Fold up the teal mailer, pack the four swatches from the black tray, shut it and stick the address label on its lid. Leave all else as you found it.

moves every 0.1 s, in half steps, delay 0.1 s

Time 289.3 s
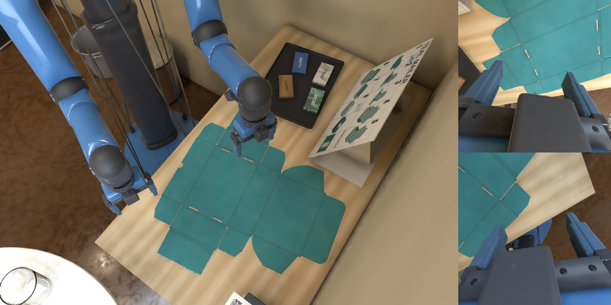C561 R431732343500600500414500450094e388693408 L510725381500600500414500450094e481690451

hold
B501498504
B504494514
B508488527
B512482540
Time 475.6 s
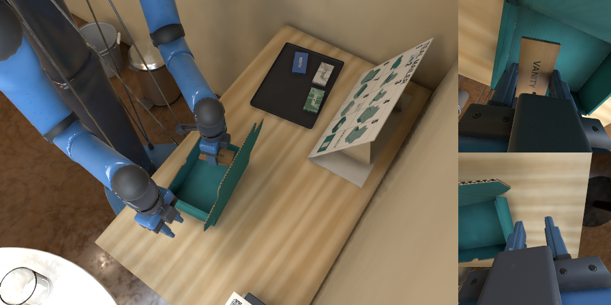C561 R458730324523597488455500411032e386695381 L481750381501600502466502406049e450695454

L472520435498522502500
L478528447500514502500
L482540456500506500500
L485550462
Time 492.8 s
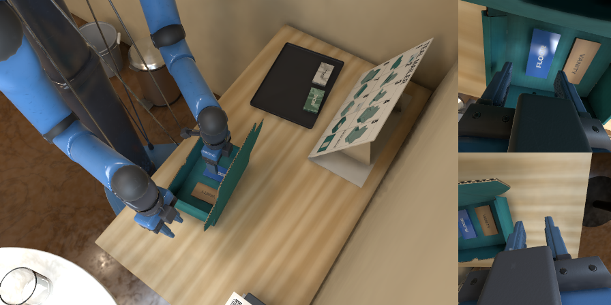C561 R458730324523597488455500411032e386695381 L485754386500600500458500409066e449696459

L519474557502478500500
L523480570500472500500
L529484577500470500500
L535488577502468500500
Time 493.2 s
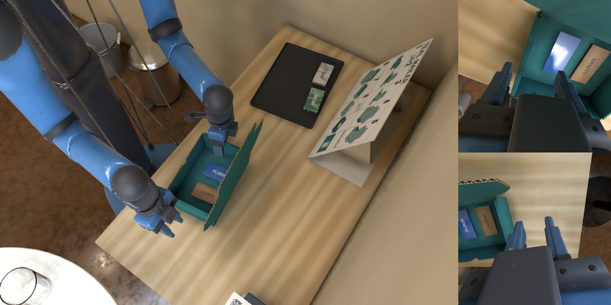C561 R458730324523597488455500411032e386695381 L489749400500600500476500403066e445696468

L541494570502466498500
L545498560500466498500
L545500552500466500500
L544500546502464500500
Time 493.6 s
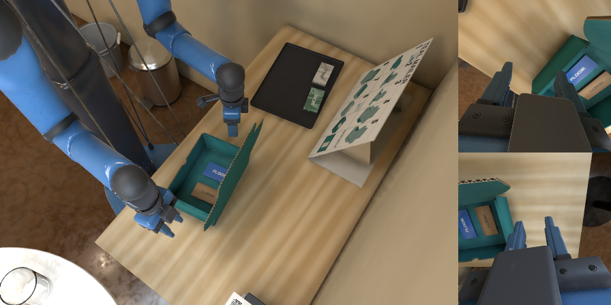C561 R458730324523597488455500411032e386695381 L498747415500600500501500400066e442696471

L545502542502464498500
L545504542500464498500
L543502541500464498500
L545502542500464498500
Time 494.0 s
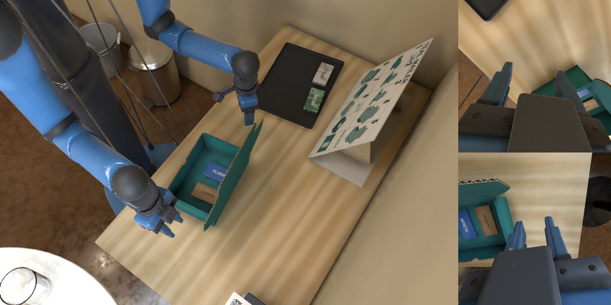C561 R458730324523597488455500411032e386695381 L508748424500600500529500404066e443696470

L547502540500464500500
L551504539502464500500
L556504538502466498500
L556504538500466498500
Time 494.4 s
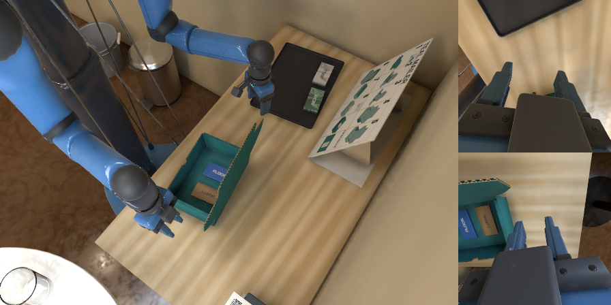C561 R458730324523597488455500411032e386695381 L519749433500600501554501416066e448696467

L558504538500468498500
L560508535500470500500
L563512531500472500500
L567514530500474498500
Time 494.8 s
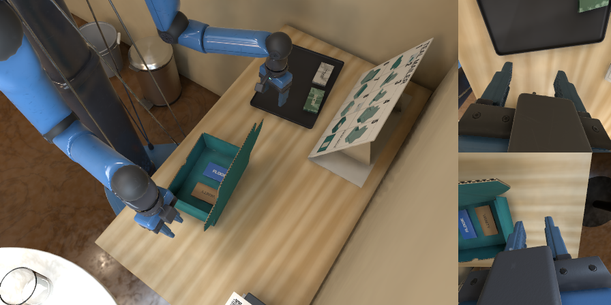C561 R458730324523597488455500411032e386695381 L532751441500600500573500431066e458695465

L572516527500476498500
L573518523500478500500
L571518521502478500500
L568520518502478498500
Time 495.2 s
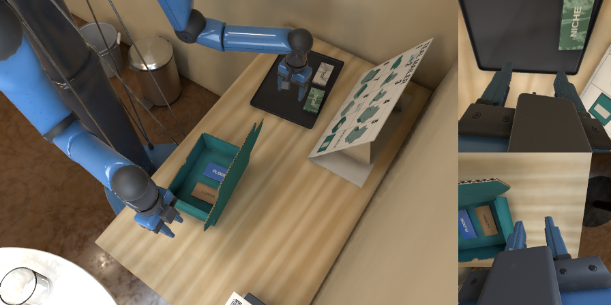C561 R458730324523597488455500411032e386695381 L548755447499600500584501446066e472692463

L564518517500480498500
L560516516500484498500
L554516515500486498500
L545516511500486498500
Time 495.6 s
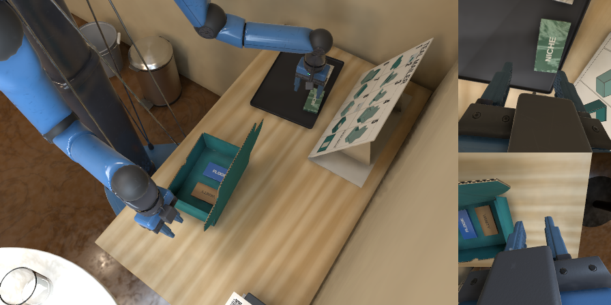C561 R458730324523597488455500411032e386695381 L562759451500600501591501458066e486686462

L525508505
L508500502
hold
hold
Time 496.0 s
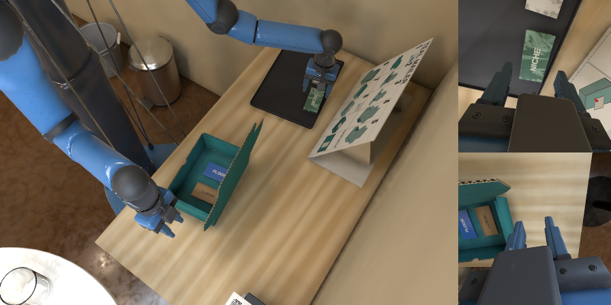C561 R458730324523597488455500411032e386695381 L567761452500600501593500463066e489684462

hold
L500502500
L500508500
L500512502
